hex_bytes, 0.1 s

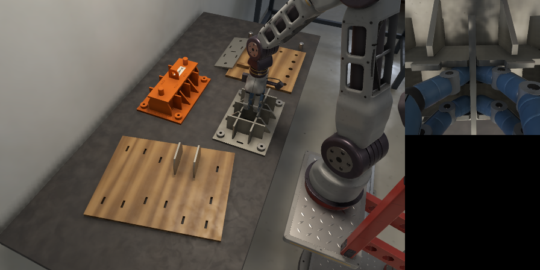R 185 762 806, 0 100 -3, -40 -3 -92, 0, tips 18 -7 146, 18 8 146, -18 8 146, -18 -7 145. Base. Camera 840, 0 75 66, 100 0 0

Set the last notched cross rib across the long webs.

7F77FE7FA800800800FFF8007AC82780087A83A80087A83A800792834800800800
